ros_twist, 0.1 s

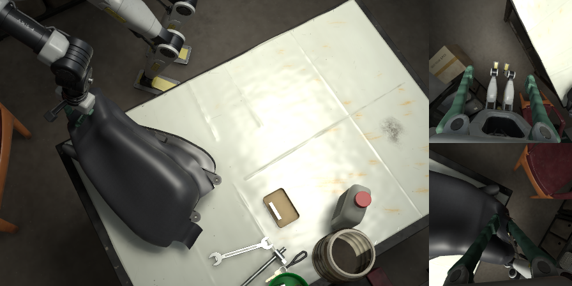R 43 -649 174, -18 -17 -97, -97 20 15, 1. L 429 79 393, 0 0 -100, 0 -100 0, 124. Camera 585 -1036 1541, -9 30 -95, 96 28 0

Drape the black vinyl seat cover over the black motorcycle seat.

right_twist: {linear: {x: -0.019, y: 0.086, z: 0.005}, angular: {x: 0.27, y: 0.10, z: -0.18}}
right_gripper: {position: 0.000}
left_twist: {linear: {x: 0.000, y: 0.000, z: 0.000}, angular: {x: 0.00, y: 0.00, z: 0.00}}
left_gripper: {position: 0.124}
